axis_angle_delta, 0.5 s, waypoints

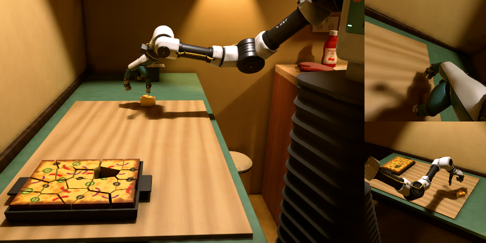R 494 -604 97, 1 0 -100, 71 -70 1, 74, tips 15 2 124, 24 92 125, 7 92 126, -10 40 66, -22 39 59. Base. Camera 712 640 439, -28 -89 -36, -95 30 1

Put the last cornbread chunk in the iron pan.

position: -0.1 0.1 0.1; rotation: -0.41 0.91 -0.05 0.1; gripper: 7.4; thumb: 0.0 0.1 0.0; index: 0.0 0.1 0.0; ring: 0.0 0.0 0.0; little: 0.0 0.0 0.0
base: -1.7 -2.3 -3.6
